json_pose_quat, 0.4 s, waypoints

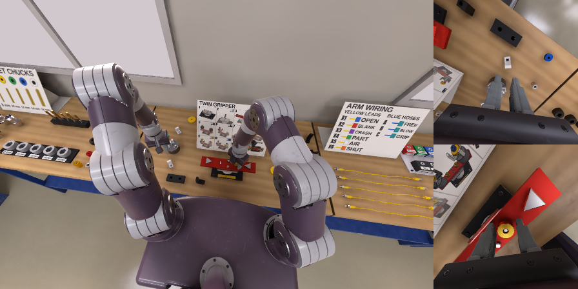R 394 -39 88, 0 0 -100, -61 -79 0, 40. L 371 329 182, 0 0 -100, -36 93 0, 19. Base. Head 8 57. Camera 12 12 855, 53 8 -84, 14 -99 0
{"right": {"position": [0.394, -0.039, 0.088], "rotation": [0.001, -0.947, 0.323, -0.001], "gripper": 0.040}, "left": {"position": [0.371, 0.329, 0.182], "rotation": [0.000, -0.183, 0.983, -0.001], "gripper": 0.019}, "base": [0.000, 0.000, 0.000], "head": [0.145, 0.998]}

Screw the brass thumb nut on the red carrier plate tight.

{"right": {"position": [0.394, -0.038, 0.089], "rotation": [-0.001, -0.996, 0.085, 0.001], "gripper": 0.000}}
